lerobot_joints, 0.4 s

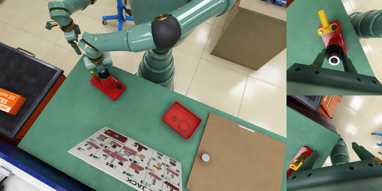R joints 21 35 -14 113 149 164 -10, 390 -311 132, 0 0 -100, -60 -80 0, 110. L joints 100 -8 -120 71 129 -75 149, 447 -68 153, 0 0 -100, -82 57 0, 51. Torso joints 459. Base. Camera 660 321 853, -30 -21 -93, -58 81 1
{"right_j1.pos": 21.4, "right_j2.pos": 35.2, "right_j3.pos": -14.2, "right_j4.pos": 113.3, "right_j5.pos": 148.9, "right_j6.pos": 164.3, "right_j7.pos": -9.8, "right_grip.pos": 100, "left_j1.pos": 99.8, "left_j2.pos": -8.0, "left_j3.pos": -120.5, "left_j4.pos": 71.0, "left_j5.pos": 129.3, "left_j6.pos": -74.6, "left_j7.pos": 148.9, "left_grip.pos": 46, "t1.pos": 458.8, "forward.pos": 0.0, "left.pos": 0.0, "turn_left.pos": 0.0}

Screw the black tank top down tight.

{"right_j1.pos": 21.5, "right_j2.pos": 35.2, "right_j3.pos": -14.3, "right_j4.pos": 113.4, "right_j5.pos": 148.9, "right_j6.pos": 164.4, "right_j7.pos": -9.7, "right_grip.pos": 100, "left_j1.pos": 99.3, "left_j2.pos": -7.7, "left_j3.pos": -119.9, "left_j4.pos": 71.1, "left_j5.pos": 128.7, "left_j6.pos": -75.1, "left_j7.pos": 145.7, "left_grip.pos": 38, "t1.pos": 458.7, "forward.pos": 0.0, "left.pos": 0.0, "turn_left.pos": 0.0}
